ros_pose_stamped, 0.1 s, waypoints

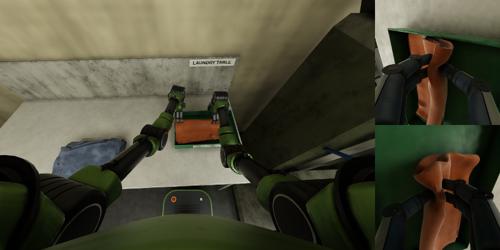R 631 -192 91, -32 -7 -94, -92 -23 33, 7, tips 0 -11 143, 12 13 145, -12 13 146. L 630 56 95, -53 0 -85, 85 -1 -53, 5, tips 0 9 142, 12 -13 146, -12 -13 146. Base. Head 0 57. Camera 106 -1 862, 54 0 -84, 0 -100 0
right_pose: {position: {x: 0.6307, y: -0.1920, z: 0.0912}, orientation: {x: 0.777, y: -0.608, z: -0.105, w: 0.129}}
right_gripper: {position: 0.0072}
right_thumb: {thumb_x: 0.0000, thumb_y: -0.0113, thumb_z: 0.1429}
right_index: {index_x: 0.0115, index_y: 0.0129, index_z: 0.1454}
right_middle: {middle_x: -0.0115, middle_y: 0.0130, middle_z: 0.1455}
left_pose: {position: {x: 0.6298, y: 0.0556, z: 0.0947}, orientation: {x: -0.682, y: -0.678, z: 0.194, w: 0.195}}
left_gripper: {position: 0.0050}
left_thumb: {thumb_x: 0.0000, thumb_y: 0.0089, thumb_z: 0.1424}
left_index: {index_x: 0.0115, index_y: -0.0134, index_z: 0.1463}
left_middle: {middle_x: -0.0115, middle_y: -0.0130, middle_z: 0.1460}
base: {forward: 0.0000, left: 0.0000, turn_left: 0.000}
head: {pan: -0.001, tilt: 1.001}

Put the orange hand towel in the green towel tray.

right_pose: {position: {x: 0.6426, y: -0.1949, z: 0.0752}, orientation: {x: 0.777, y: -0.609, z: -0.102, w: 0.124}}
right_gripper: {position: 0.0000}
right_thumb: {thumb_x: 0.0000, thumb_y: 0.0010, thumb_z: 0.1377}
right_index: {index_x: 0.0115, index_y: 0.0014, index_z: 0.1410}
right_middle: {middle_x: -0.0115, middle_y: 0.0013, middle_z: 0.1411}
left_pose: {position: {x: 0.6444, y: 0.0531, z: 0.0793}, orientation: {x: -0.691, y: -0.687, z: 0.158, w: 0.157}}
left_gripper: {position: 0.0000}
left_thumb: {thumb_x: 0.0000, thumb_y: -0.0034, thumb_z: 0.1368}
left_index: {index_x: 0.0115, index_y: -0.0001, index_z: 0.1403}
left_middle: {middle_x: -0.0115, middle_y: -0.0004, middle_z: 0.1408}
base: {forward: 0.0000, left: -0.0003, turn_left: 0.000}
head: {pan: 0.002, tilt: 1.001}
